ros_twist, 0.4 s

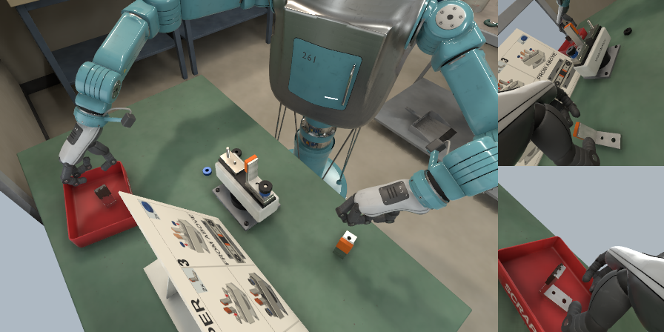R 731 -315 71, 3 8 -100, 97 -25 1, 23, tips 17 21 106, 16 73 108, 7 44 70. L 539 254 101, 0 0 -100, -55 84 0, 23, tips 16 -19 110, 17 -70 106, 6 -44 73. Base. Camera 885 196 622, -53 -31 -79, -52 86 1

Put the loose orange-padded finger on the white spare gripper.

right_twist: {linear: {x: -0.132, y: 0.073, z: 0.144}, angular: {x: -0.15, y: -0.43, z: 0.23}}
right_gripper: {position: 0.022}
right_thumb: {thumb_x: 0.000, thumb_y: 0.000, thumb_z: 0.000}
right_index: {index_x: 0.000, index_y: 0.000, index_z: 0.000}
right_middle: {middle_x: 0.000, middle_y: 0.000, middle_z: 0.004}
left_twist: {linear: {x: 0.000, y: -0.001, z: -0.025}, angular: {x: -0.01, y: 0.00, z: -0.64}}
left_gripper: {position: 0.023}
left_thumb: {thumb_x: 0.002, thumb_y: 0.014, thumb_z: -0.010}
left_index: {index_x: -0.003, index_y: -0.027, index_z: 0.009}
left_middle: {middle_x: 0.000, middle_y: 0.003, middle_z: 0.005}
cmd_vel: {linear: {x: 0.000, y: 0.000}, angular: {z: 0.000}}
